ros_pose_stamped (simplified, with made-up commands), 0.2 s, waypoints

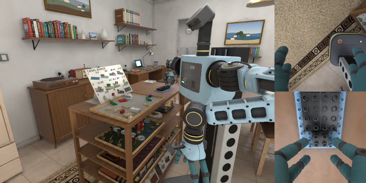R -110 -766 46, 1 0 -100, 61 -79 0, 40, tips 19 -28 131, 19 28 131, -19 28 131, -19 -28 131. L 283 343 -1, 0 0 -100, 0 -100 0, 112, tips 19 66 131, 19 -66 131, -19 -66 131, -19 66 131. Base. Camera 544 734 421, -19 -94 -27, -98 20 -2
right_pose: {position: {x: -0.1102, y: -0.7661, z: 0.0462}, orientation: {x: 0.947, y: 0.322, z: 0.004, w: 0.001}}
right_gripper: {position: 0.0403}
right_thumb: {thumb_x: 0.0187, thumb_y: -0.0284, thumb_z: 0.1312}
right_index: {index_x: 0.0186, index_y: 0.0281, index_z: 0.1313}
right_middle: {middle_x: -0.0186, middle_y: 0.0278, middle_z: 0.1310}
right_ring: {ring_x: -0.0186, ring_y: -0.0275, ring_z: 0.1306}
left_pose: {position: {x: 0.2832, y: 0.3426, z: -0.0012}, orientation: {x: -1.000, y: 0.000, z: 0.000, w: 0.001}}
left_gripper: {position: 0.1117}
left_thumb: {thumb_x: 0.0185, thumb_y: 0.0661, thumb_z: 0.1310}
left_index: {index_x: 0.0186, index_y: -0.0661, index_z: 0.1310}
left_middle: {middle_x: -0.0186, middle_y: -0.0661, middle_z: 0.1310}
left_ring: {ring_x: -0.0186, ring_y: 0.0661, ring_z: 0.1310}
base: {forward: 0.0000, left: 0.0000, turn_left: 0.000}

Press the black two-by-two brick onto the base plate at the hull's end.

right_pose: {position: {x: -0.1099, y: -0.7674, z: 0.0529}, orientation: {x: 0.947, y: 0.322, z: 0.000, w: 0.002}}
right_gripper: {position: 0.0401}
right_index: {index_x: 0.0186, index_y: 0.0284, index_z: 0.1313}
right_middle: {middle_x: -0.0186, middle_y: 0.0274, middle_z: 0.1309}
right_ring: {ring_x: -0.0186, ring_y: -0.0271, ring_z: 0.1306}
left_pose: {position: {x: 0.2832, y: 0.3425, z: -0.0011}, orientation: {x: -1.000, y: 0.000, z: 0.000, w: 0.001}}
